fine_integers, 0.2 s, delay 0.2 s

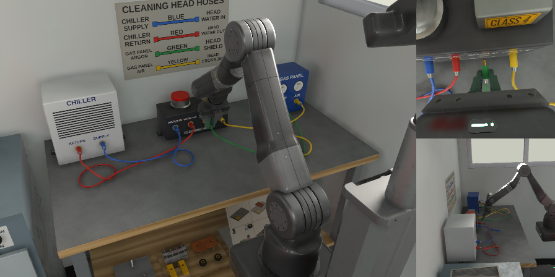R 679 -51 61, 36 0 -93, -1 -100 0, 15. Base. Camera -444 474 802, 76 -35 -54, -42 -91 0
67941,-5115,6055,30869,-213,5695,1458,0,0,0

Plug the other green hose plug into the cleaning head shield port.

69298,-5115,6090,30865,-235,5717,0,7,1,-1
